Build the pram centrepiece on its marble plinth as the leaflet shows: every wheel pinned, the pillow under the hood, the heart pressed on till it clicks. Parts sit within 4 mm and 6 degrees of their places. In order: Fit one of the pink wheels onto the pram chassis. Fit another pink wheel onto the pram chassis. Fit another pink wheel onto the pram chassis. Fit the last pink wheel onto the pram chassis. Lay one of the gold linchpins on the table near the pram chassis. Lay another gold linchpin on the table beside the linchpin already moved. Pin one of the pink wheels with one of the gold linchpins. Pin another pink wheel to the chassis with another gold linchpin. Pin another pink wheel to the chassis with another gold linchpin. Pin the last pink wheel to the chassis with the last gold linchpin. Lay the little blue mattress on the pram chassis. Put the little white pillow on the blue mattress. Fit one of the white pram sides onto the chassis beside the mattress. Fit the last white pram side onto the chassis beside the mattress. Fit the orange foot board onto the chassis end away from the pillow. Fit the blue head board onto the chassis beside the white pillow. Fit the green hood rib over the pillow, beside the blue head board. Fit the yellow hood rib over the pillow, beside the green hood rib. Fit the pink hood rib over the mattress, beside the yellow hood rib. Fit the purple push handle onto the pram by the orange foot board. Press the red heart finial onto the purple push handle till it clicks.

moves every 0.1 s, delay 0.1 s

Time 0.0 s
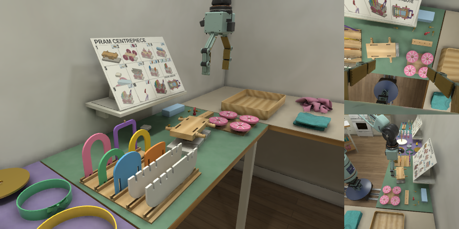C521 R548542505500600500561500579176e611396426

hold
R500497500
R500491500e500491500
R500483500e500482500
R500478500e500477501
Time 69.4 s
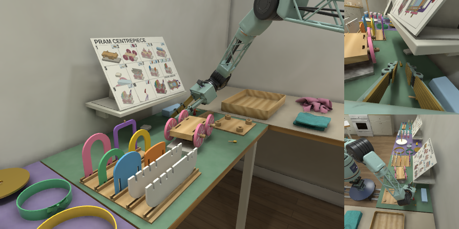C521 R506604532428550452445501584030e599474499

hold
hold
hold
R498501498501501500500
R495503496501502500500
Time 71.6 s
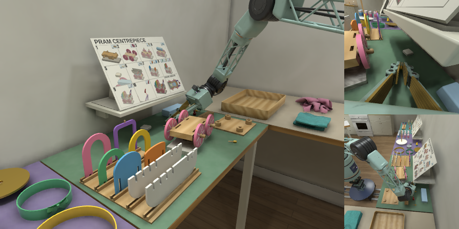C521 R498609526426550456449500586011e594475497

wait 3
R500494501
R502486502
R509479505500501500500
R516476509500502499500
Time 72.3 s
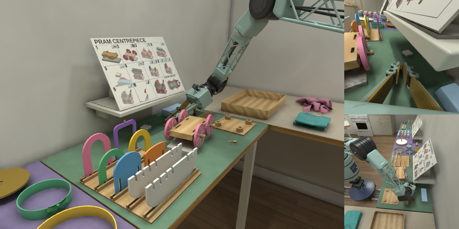C521 R498606527425550456449500586011e594473497

R521475511499504499500
R521477511497506498500
R517482509493509497500
R512488505489511496500
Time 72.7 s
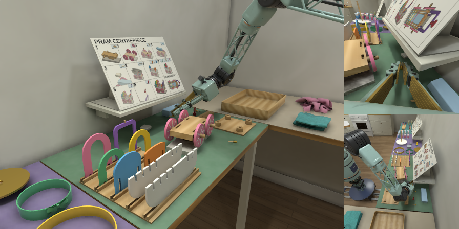C521 R506596531423550461455501590011e601461496

R507493501485515494500
R506497499483518493500
R505498499482519493500
R505498499482519493500
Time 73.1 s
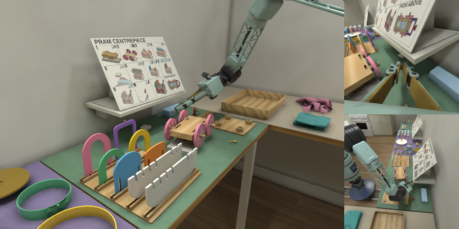C521 R510593532419549468477523594011e605455496

R504499498481519493500
R504499498481519493500
R504499498481519493500
R505498498481518493500
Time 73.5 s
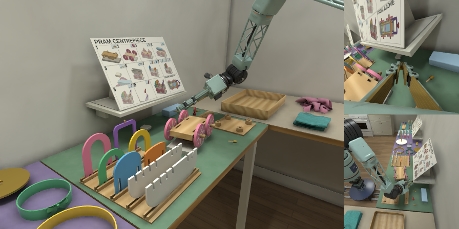C521 R512592531415549479507550586011e606449494

R505499498481519494500
R505498498481519494500
R505498497482519494500
R506498496481520494500
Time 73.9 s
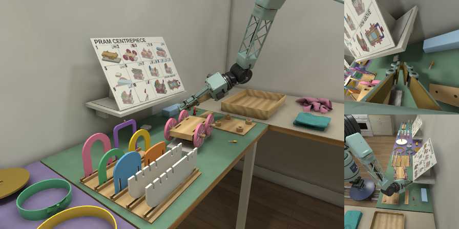C521 R514591530415551489533570563011e607443491

R507497496481520495500
R508497495481520495500
R509497494481519495500
R509497492481520495500
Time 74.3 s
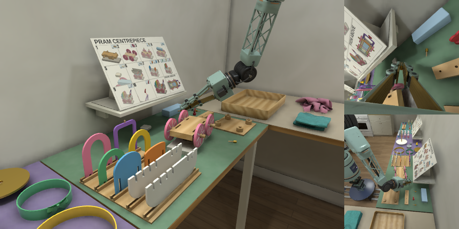C521 R517590529416555499552581528011e606435487

R510497491481520496500
R511495490482520496500
R513495490482520496500
R514494489481520496500
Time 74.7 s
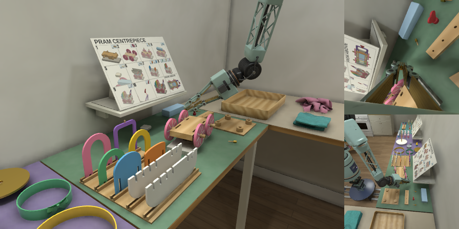C521 R521589525420559508558580489011e606427482

R515494487482521497500
R516494486482521497500
R517494484482521497500
R519493483482521497500
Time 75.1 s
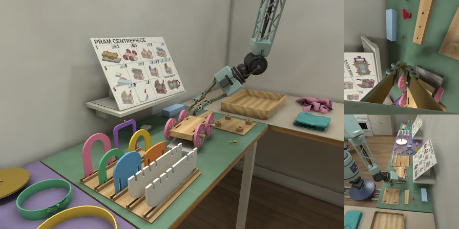C521 R528586520425565516551570450011e606418476

R520491481483521497500
R521491480483522497500
R522491479483522497500
R523491478484522498500
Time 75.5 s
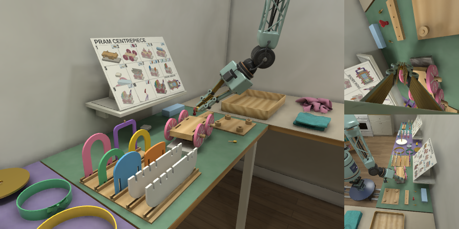C521 R536583512433571521531553421011e606408468

R524490478484522498500
R524490478484523498500
R524490477484523498500
R523491477485523499500
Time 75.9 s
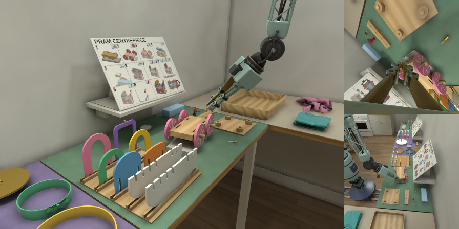C521 R547579502441577525501532405011e608398459

R518494476486522499500
R511499475487521499500
R500504473488517498500
R491510473489514498500
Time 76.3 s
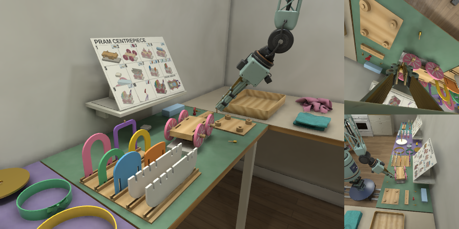C521 R554576492450582527469512406011e608391450

R487515479491510498500
R487516487494506499500
R490514495
R493511499499501500500
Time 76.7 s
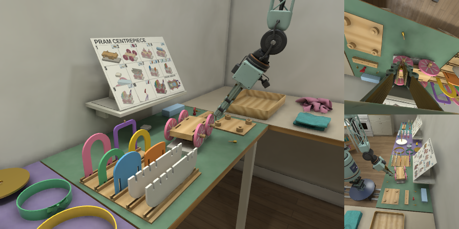C521 R550581483456586524454501411011e599392446

R497506501
hold
hold
hold
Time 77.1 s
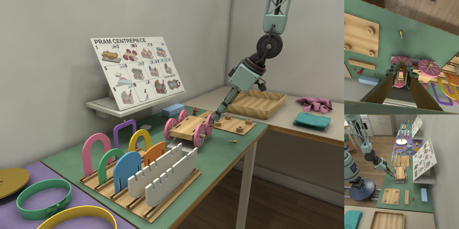C521 R548584483456587524453500412011e597394447

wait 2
R500501500
R500503500
R500505500
R500507500
R501509500
